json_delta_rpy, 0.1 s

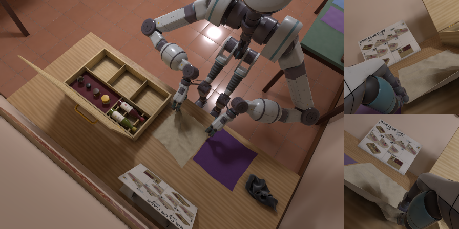R 574 -93 876, 29 7 -95, 95 6 30, 0, tips 20 51 153, 30 63 155, 6 61 152. L 576 159 877, 29 -15 -95, -96 2 -29, 0, tips 18 -62 149, 31 -62 155, 3 -61 154. Base. Camera 1156 166 2197, -36 -18 -91, -59 80 8

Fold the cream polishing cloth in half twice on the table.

{"right": {"position": {"x": -3.2, "y": -0.2, "z": -2.4}}, "left": {"position": {"x": -2.1, "y": -0.5, "z": -2.9}}}
